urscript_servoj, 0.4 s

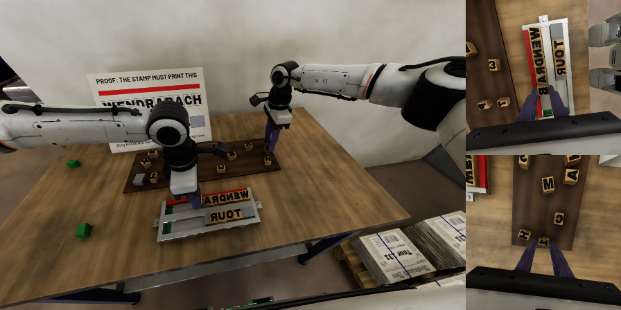R joints 99 26 -110 64 -75 80 124, 589 -210 53, 1 0 -100, 100 2 1, 37. L joints 97 27 -99 112 93 -82 -2, 383 66 56, 1 -1 -100, -100 -6 -1, 29. Torso joints 355. Base. Camera 150 -10 465, 69 -9 -72, -12 -99 0
servoj([1.7357, 0.4622, -1.9193, 1.1136, -1.3152, 1.3886, 2.1579]) # right
rq_move(181) # right
servoj([1.6960, 0.4643, -1.7233, 1.9560, 1.6317, -1.4318, -0.0333]) # left
rq_move(197) # left
set_torso([0.355])
set_base([0.000, 0.000, 0.0000])

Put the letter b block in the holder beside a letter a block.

servoj([1.7095, 0.4498, -1.9248, 1.0951, -1.3235, 1.3755, 2.1362]) # right
servoj([1.6598, 0.4591, -1.7458, 1.9513, 1.5889, -1.4036, -0.0290]) # left
rq_move(209) # left
set_base([0.000, 0.000, -0.0002])
